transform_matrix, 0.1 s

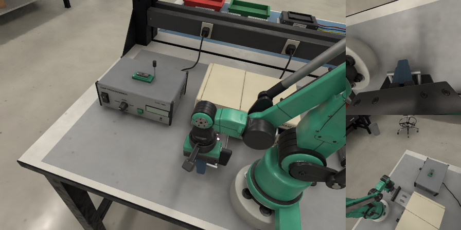R 156 -3 49, -14 1 -99, 99 0 -14, 0. Camera 167 282 504, 17 -68 -72, -95 -31 7
matrix: 0.001 0.991 -0.137 0.156 1.000 -0.001 0.005 -0.003 0.005 -0.137 -0.991 0.049; gripper: 0.000

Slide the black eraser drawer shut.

matrix: 0.002 0.991 -0.137 0.155 1.000 -0.001 0.004 -0.008 0.004 -0.137 -0.991 0.049; gripper: 0.002
